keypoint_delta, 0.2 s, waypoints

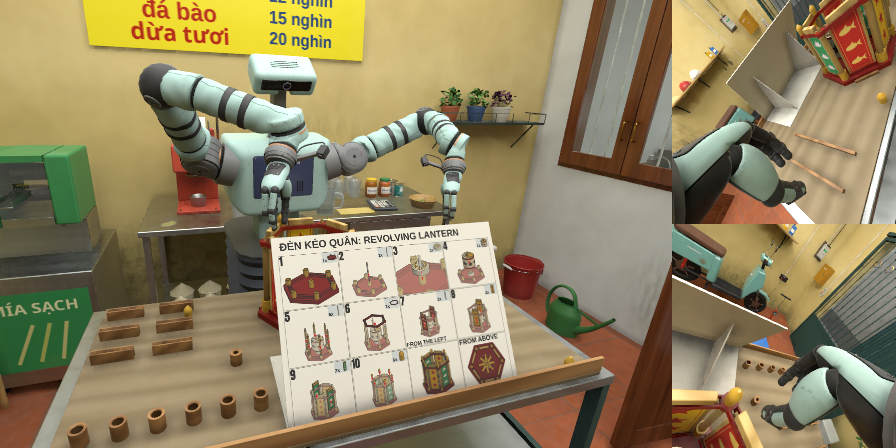R -101 250 720, 9 99 -9, -32 -6 -95, 18, tips 13 18 104, 13 60 106, 6 37 62. L 312 318 1030, 0 100 0, 12 0 99, 29, tips 12 -19 104, 17 -60 106, 3 -60 105. Base. Camera 510, 1 33 94, 100 -3 0

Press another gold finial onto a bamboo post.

R463500507503501500490500496t500500500i500500500m500500500 L499500500500500495501500504t500500500i500500500m500501500 B500500500
